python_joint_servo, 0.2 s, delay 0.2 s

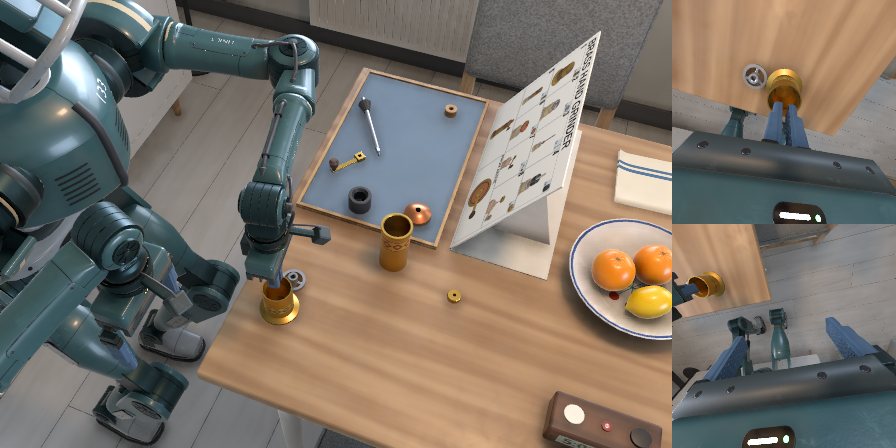R joints 107 60 -79 123 -67 107 -112, 340 -230 1020, 0 0 -100, 0 -100 0, 110. L joints 89 12 -91 93 88 -89 86, 424 -16 855, 0 0 -100, 8 -100 0, 7. Torso joints 304. Base. Camera 727 -552 1843, -20 56 -81, 94 33 0
right.servo_j([1.876, 1.040, -1.373, 2.146, -1.177, 1.862, -1.961])
right.gripper.move(0.110)
left.servo_j([1.546, 0.216, -1.592, 1.629, 1.542, -1.549, 1.497])
left.gripper.move(0.007)
torso.move(0.304)
base.move(0.000, 0.000, 0.000)

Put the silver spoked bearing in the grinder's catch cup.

right.servo_j([1.874, 1.041, -1.374, 2.147, -1.179, 1.861, -1.961])
left.servo_j([1.554, 0.282, -1.601, 1.671, 1.555, -1.538, 1.009])
left.gripper.move(0.017)
torso.move(0.305)
